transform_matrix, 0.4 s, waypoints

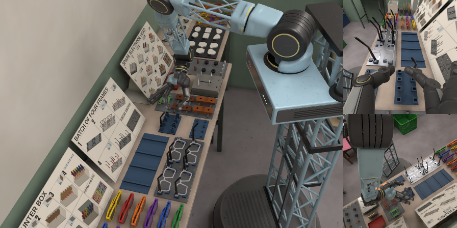R 467 -272 139, 31 76 -57, 93 -38 0, 24, tips 0 -25 176, 30 125 156, 0 22 178, -30 124 157. Camera 528 1028 1390, -2 -71 -71, -99 10 -7
matrix: 0.222 0.925 0.308 0.467 0.530 -0.380 0.758 -0.272 0.818 -0.004 -0.575 0.139; gripper: 0.024; thumb: 0.000 -0.025 0.176; index: 0.030 0.125 0.156; middle: 0.000 0.022 0.178; ring: -0.030 0.124 0.157

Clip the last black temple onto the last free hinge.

matrix: 0.217 0.925 0.312 0.517 0.536 -0.380 0.754 -0.292 0.816 0.003 -0.578 0.118; thumb: 0.000 -0.026 0.176; middle: 0.000 0.023 0.178; ring: -0.030 0.125 0.157
